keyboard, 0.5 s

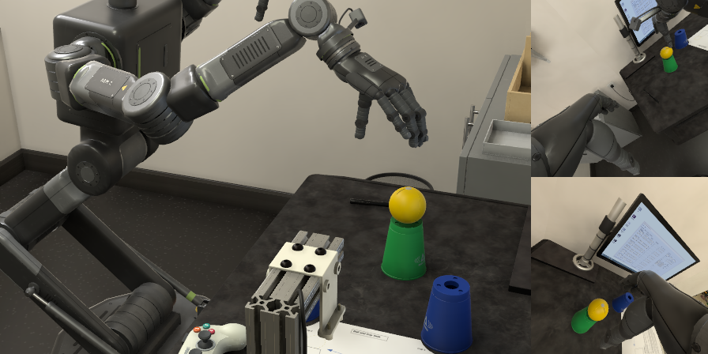R 186 528 1196, 14 98 -11, 79 -18 -59, 96, tips 15 -9 124, 21 102 125, 4 102 126, -12 103 122, -28 102 104. L 32 437 1558, 0 100 0, -93 0 38, 96, tips 15 12 123, 21 -106 124, 4 -106 125, -13 -107 122, -28 -104 102. Camera 767, -1 45 89, 100 2 0

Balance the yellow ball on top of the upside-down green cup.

R> a3 r2 w2
